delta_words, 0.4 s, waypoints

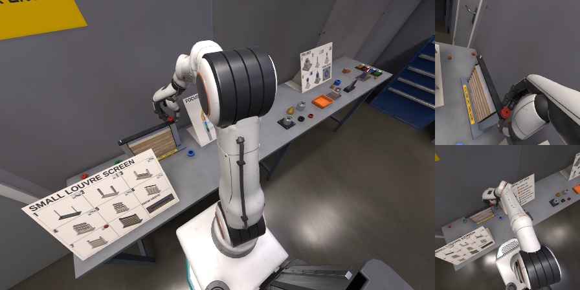R -238 542 598, 1 100 1, -95 0 31, 35, tips 21 38 176, 33 94 178, 9 95 178, -14 57 93, -30 55 85. Base. Head -34 52. Camera 778, 0 79 62, 100 0 0

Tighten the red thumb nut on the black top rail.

R right 1 away 2 tipnear 1 ccw 31 open 1t500499500i500500500m500500500r500500499l500500500 B500500500
